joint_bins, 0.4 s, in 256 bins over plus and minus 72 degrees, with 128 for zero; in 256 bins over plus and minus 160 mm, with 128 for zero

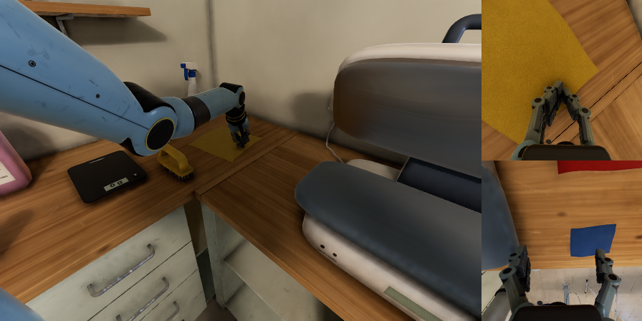R joints 27 25 88 25 -115 -1, 486 -406 108, 0 0 -100, 0 -100 0, 104. L joints 38 25 47 16 -61 40, 632 522 18, 41 17 -89, 77 -58 25, 0. Torso joints 553. Camera 136 61 390, 60 57 -56, 69 -72 0

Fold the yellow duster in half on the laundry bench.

128 128 128 128 128 128 255 107 130 161 138 117 119 0 128
